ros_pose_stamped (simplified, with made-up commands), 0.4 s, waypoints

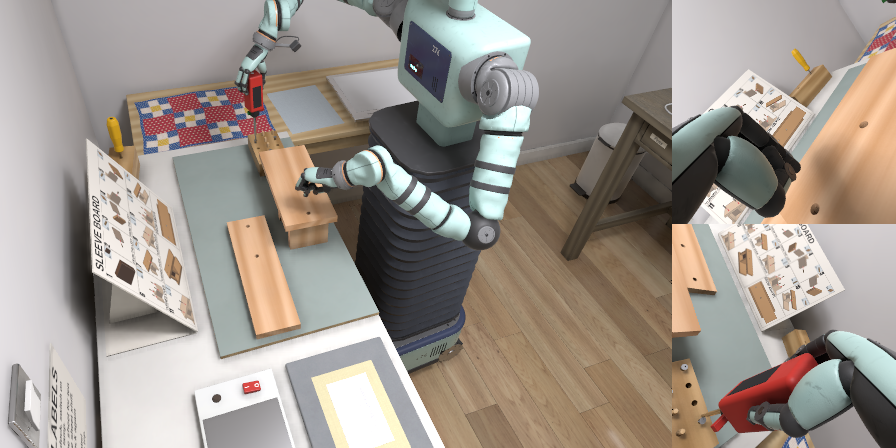R 441 -272 1103, 4 -4 -100, 93 37 2, 34, tips 19 13 105, 15 61 105, 2 59 105. L 435 111 1030, 23 -26 -94, -80 51 -33, 0, tips 18 -37 68, 14 -40 104, 5 -37 62. Base. Camera 800 982 1867, -33 -63 -70, -91 41 5
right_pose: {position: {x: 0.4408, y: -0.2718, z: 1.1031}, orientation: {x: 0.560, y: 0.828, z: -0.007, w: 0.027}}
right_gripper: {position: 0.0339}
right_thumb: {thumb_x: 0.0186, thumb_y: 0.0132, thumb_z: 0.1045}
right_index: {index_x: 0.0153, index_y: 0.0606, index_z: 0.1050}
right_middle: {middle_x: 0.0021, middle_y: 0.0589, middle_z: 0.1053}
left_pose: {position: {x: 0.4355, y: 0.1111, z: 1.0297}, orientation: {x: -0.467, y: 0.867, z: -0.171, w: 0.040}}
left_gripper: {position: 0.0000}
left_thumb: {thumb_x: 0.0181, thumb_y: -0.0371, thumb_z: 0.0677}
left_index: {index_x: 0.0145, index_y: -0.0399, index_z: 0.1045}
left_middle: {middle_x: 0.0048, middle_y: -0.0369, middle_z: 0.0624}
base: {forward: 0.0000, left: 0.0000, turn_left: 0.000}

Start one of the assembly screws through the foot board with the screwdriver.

right_pose: {position: {x: 0.4409, y: -0.2719, z: 1.1016}, orientation: {x: 0.560, y: 0.828, z: -0.007, w: 0.027}}
right_gripper: {position: 0.0193}
right_thumb: {thumb_x: 0.0193, thumb_y: 0.0631, thumb_z: 0.0785}
right_index: {index_x: 0.0173, index_y: 0.0275, index_z: 0.0901}
right_middle: {middle_x: 0.0040, middle_y: 0.0402, middle_z: 0.0966}
left_pose: {position: {x: 0.4355, y: 0.1112, z: 1.0296}, orientation: {x: -0.467, y: 0.867, z: -0.171, w: 0.040}}
left_thumb: {thumb_x: 0.0180, thumb_y: -0.0372, thumb_z: 0.0677}
left_index: {index_x: 0.0147, index_y: -0.0390, index_z: 0.1041}
left_middle: {middle_x: 0.0049, middle_y: -0.0369, middle_z: 0.0623}
